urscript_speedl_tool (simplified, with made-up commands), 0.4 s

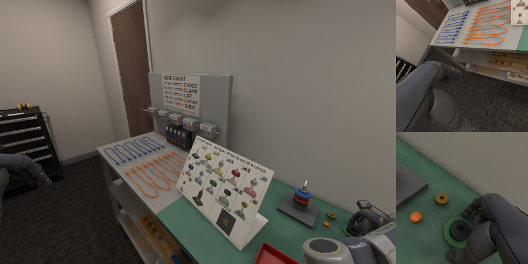R 593 577 432, -22 97 14, 54 0 84, 44, tips 15 6 124, 15 87 125, 7 43 74, -10 40 66, -22 40 58. L -376 262 269, 0 100 0, 9 0 -100, 96, tips 15 12 123, 21 -106 124, 4 -106 125, -13 -107 122, -28 -104 102. Base. Camera 594, 0 37 93, 100 0 0

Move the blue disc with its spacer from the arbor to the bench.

right: speedl(in_tool([0.041, 0.003, -0.074, 0.00, 0.00, 0.00]), a=5)
right: rq_move(137)
right: set_thumb([0.000, 0.000, 0.000])
right: set_index([0.000, 0.000, 0.000])
right: set_middle([0.000, 0.000, 0.000])
right: set_ring([0.000, 0.000, 0.000])
right: set_little([0.002, -0.003, 0.003])
left: speedl(in_tool([0.000, 0.000, 0.000, 0.00, 0.00, 0.00]), a=5)
left: rq_move(0)
left: set_thumb([0.000, 0.000, 0.000])
left: set_index([0.000, 0.000, 0.000])
left: set_middle([0.000, 0.000, 0.000])
left: set_ring([0.000, 0.000, 0.000])
left: set_little([0.000, 0.000, 0.000])
set_base([0.000, 0.000, 0.000])
